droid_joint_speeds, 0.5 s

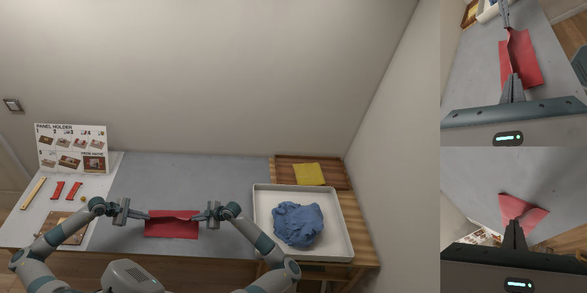R joints 45 42 -43 116 -103 68 -44, 593 -90 78, 24 70 -68, -94 -1 -34, 2. L joints 46 52 -46 116 -95 61 -49, 586 151 77, 25 -69 -68, -94 -1 -34, 2. Torso joints 639. Base. Camera -171 -236 1349, 71 2 -70, 5 -100 2

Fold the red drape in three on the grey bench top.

[0.14, -0.11, -0.05, -0.29, 0.23, 0.19, 0.01, 1.00, 0.15, -0.12, -0.05, -0.29, 0.23, 0.25, 0.00, 1.00, 0.000, 0.000, 0.000, 0.000]
